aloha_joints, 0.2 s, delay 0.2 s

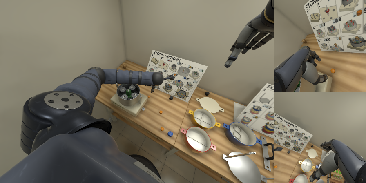R joints 105 15 -72 91 -111 101 -110, 550 2 517, 0 0 -100, 100 0 0, 96, tips 15 -12 123, 21 106 124, 4 106 125, -13 107 122, -28 104 102. L joints 51 45 -70 99 26 -93 102, 553 292 129, 0 0 -100, -63 -78 0, 32, tips 15 -14 125, 15 -79 125, 6 -43 74, -10 -40 66, -21 -39 59. Torso joints 806. Base. Head 40 52. Camera 108 49 711, 48 40 -78, 64 -77 0
[0.887, 0.792, -1.215, 1.735, 0.457, -1.623, 1.774, 0.34, 0.015, -0.014, 0.125, 0.015, -0.079, 0.125, 0.006, -0.043, 0.074, -0.010, -0.040, 0.066, -0.021, -0.039, 0.059, 1.833, 0.267, -1.260, 1.588, -1.945, 1.769, -1.916, 1.00, 0.015, -0.012, 0.123, 0.021, 0.106, 0.124, 0.004, 0.106, 0.125, -0.013, 0.107, 0.122, -0.028, 0.104, 0.102, 0.806, 0.000, 0.000, 0.000, 0.698, 0.900]

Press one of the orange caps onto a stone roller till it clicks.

[0.831, 0.742, -1.249, 1.627, 0.397, -1.538, 1.818, 0.34, 0.015, -0.013, 0.125, 0.015, -0.079, 0.125, 0.006, -0.043, 0.074, -0.010, -0.040, 0.065, -0.021, -0.039, 0.060, 1.833, 0.268, -1.259, 1.588, -1.944, 1.769, -1.917, 1.00, 0.015, -0.012, 0.123, 0.021, 0.106, 0.124, 0.004, 0.106, 0.125, -0.013, 0.107, 0.122, -0.028, 0.104, 0.102, 0.806, 0.000, 0.000, 0.000, 0.697, 0.900]
